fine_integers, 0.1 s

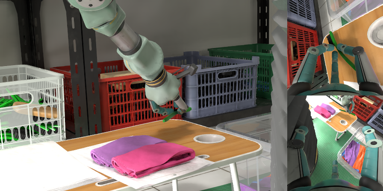R 356 -54 455, 18 87 -46, 91 -32 -25, 142, tips 0 -82 147, 71 41 147, -71 41 147. L 586 396 326, 72 -18 -67, -49 -82 -31, 11, tips 0 14 146, 9 -6 144, -13 -9 146. Camera -608 178 594, 95 24 -19, 24 -97 -5
35602,-5353,45490,-18618,-11207,-8963,14210,0,-8182,14668,7074,4073,14674,-7074,4073,14674,58631,39582,32603,-26448,9229,-12416,1141,0,1429,14618,948,-573,14391,-1318,-861,14615

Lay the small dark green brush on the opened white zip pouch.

35589,-5357,45505,-18623,-11220,-8971,14210,0,-8180,14669,7073,4070,14675,-7073,4070,14675,55802,41593,32637,-26270,10419,-12575,0,0,1071,14475,898,-523,14386,-923,-448,14419
